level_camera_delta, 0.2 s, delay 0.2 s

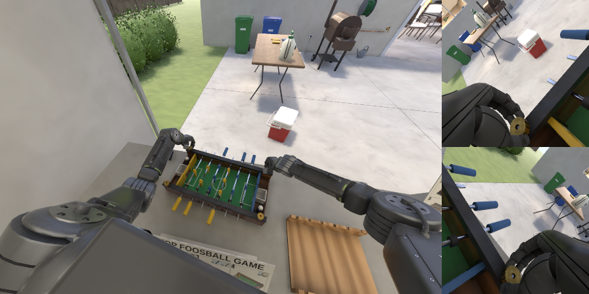R 244 648 416, 0 100 0, -1 0 100, 18, tips 12 23 104, 20 52 105, 5 54 105, -8 36 47, -18 36 43. L -179 647 564, -2 100 -1, -47 -1 -88, 18, tips 12 -24 104, 20 -55 105, 5 -55 105, -8 -34 49, -18 -34 45. Base. Camera 747, 0 75 66, 100 0 0

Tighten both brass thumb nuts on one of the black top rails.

R501500500500500500485t502514496i498490496m501492497r500499500l500500500 L500499501501546498485t502486496i499507498m499508497r500499498l500499498 B500500500
